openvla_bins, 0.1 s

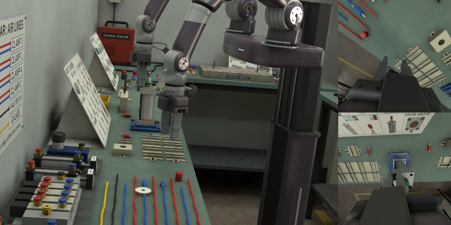R -109 -116 2043, -10 97 22, -21 -24 95, 12. L 3 63 1652, -9 97 23, -57 -24 78, 39. Base. Camera 543, 9 -97 -22

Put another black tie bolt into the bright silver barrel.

128 128 128 130 111 124 70 128 128 128 128 128 128 105 128 128 128
